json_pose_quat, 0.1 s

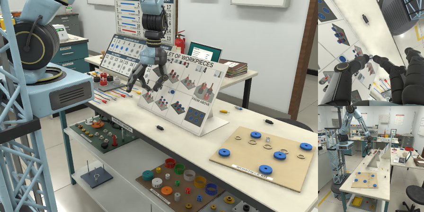R 515 -49 150, -5 4 -100, -75 66 6, 9, tips 0 -17 176, 30 100 174, 0 15 178, -30 100 174. Base. Camera -310 -841 566, 68 62 -41, 67 -74 -1
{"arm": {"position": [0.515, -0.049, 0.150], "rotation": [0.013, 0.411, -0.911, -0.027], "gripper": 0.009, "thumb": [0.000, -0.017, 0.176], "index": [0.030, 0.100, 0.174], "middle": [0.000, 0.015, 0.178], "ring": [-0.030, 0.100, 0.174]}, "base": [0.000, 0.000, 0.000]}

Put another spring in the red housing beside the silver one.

{"arm": {"position": [0.522, 0.020, 0.148], "rotation": [0.013, 0.415, -0.909, -0.027], "gripper": 0.000, "thumb": [0.000, -0.011, 0.174], "middle": [0.000, 0.005, 0.175]}}
